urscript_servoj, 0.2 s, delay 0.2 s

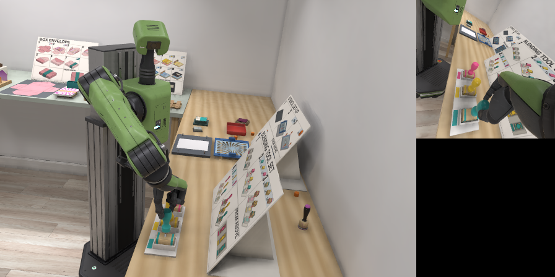R joints -40 137 70 79 64, 493 -388 120, 0 -2 -100, 0 100 -2, 13, tips 15 27 124, 15 66 125, 7 45 65, -10 43 57. Torso joints 513. Base. Camera 990 -1017 675, -49 78 -39, 82 56 10
servoj([-0.6919, 2.3916, 1.2141, 1.3795, 1.1212])
rq_move(220)
set_thumb([0.015, 0.027, 0.124])
set_index([0.015, 0.066, 0.125])
set_middle([0.007, 0.045, 0.065])
set_ring([-0.010, 0.043, 0.057])
set_torso([0.513])
set_base([0.000, 0.000, 0.0000])

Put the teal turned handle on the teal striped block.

servoj([-0.7229, 2.4073, 1.1956, 1.4040, 1.0625])
rq_move(255)
set_thumb([0.016, 0.032, 0.123])
set_index([0.016, 0.061, 0.124])
set_ring([-0.010, 0.042, 0.058])
